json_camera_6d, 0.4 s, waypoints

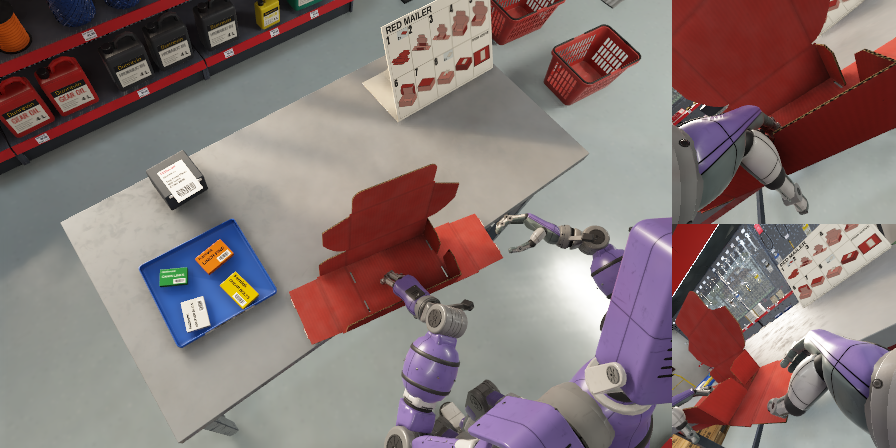R 471 41 1332, -89 45 6, -40 -84 37, 52, tips 15 13 124, 21 80 125, 4 80 125, -12 81 122. L 180 191 1281, -12 35 93, 52 82 -24, 96, tips 15 12 123, 21 -106 124, 4 -106 125, -13 -107 122. Base. Camera 1235, 6 -43 -90
{"right": {"position": [0.471, 0.041, 1.332], "rotation": [-0.219, -0.304, -0.927, -0.402, -0.838, 0.370], "gripper": 0.052, "thumb": [0.015, 0.013, 0.124], "index": [0.021, 0.080, 0.125], "middle": [0.004, 0.080, 0.125], "ring": [-0.012, 0.081, 0.122]}, "left": {"position": [0.180, 0.191, 1.281], "rotation": [0.845, -0.457, 0.278, 0.522, 0.818, -0.240], "gripper": 0.096, "thumb": [0.015, 0.012, 0.123], "index": [0.021, -0.106, 0.124], "middle": [0.004, -0.106, 0.125], "ring": [-0.013, -0.107, 0.122]}, "base": [0.000, 0.000, 0.000]}

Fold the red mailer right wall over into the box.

{"right": {"position": [0.492, 0.054, 1.362], "rotation": [-0.092, -0.367, -0.926, -0.417, -0.830, 0.370], "gripper": 0.052, "thumb": [0.015, 0.014, 0.124], "index": [0.021, 0.080, 0.125], "middle": [0.004, 0.081, 0.125], "ring": [-0.012, 0.081, 0.122]}, "left": {"position": [0.182, 0.200, 1.290], "rotation": [0.844, -0.458, 0.277, 0.529, 0.797, -0.292], "gripper": 0.089, "thumb": [0.015, 0.012, 0.123], "index": [0.021, -0.106, 0.124], "middle": [0.004, -0.089, 0.127], "ring": [-0.012, -0.107, 0.122]}, "base": [0.000, 0.000, 0.000]}
